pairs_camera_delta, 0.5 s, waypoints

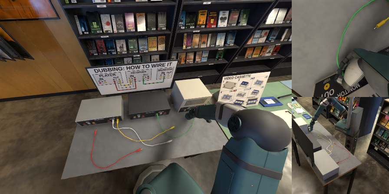R 390 134 809, 60 -17 78, -59 56 58, 0, tips 18 36 106, 19 53 108, 7 43 71. Base. Head 57 51. Camera 750, 0 -62 -78

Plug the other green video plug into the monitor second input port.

position x=-1 y=-4 z=+2 rotation rx=+0.0 ry=+0.1 rz=+0.0 thumb thumb_x=+1 thumb_y=+6 thumb_z=-2 index index_x=+1 index_y=-6 index_z=-3 middle middle_x=+0 middle_y=+0 middle_z=-5 | base forward=+0 left=+0 turn_left=+0.0
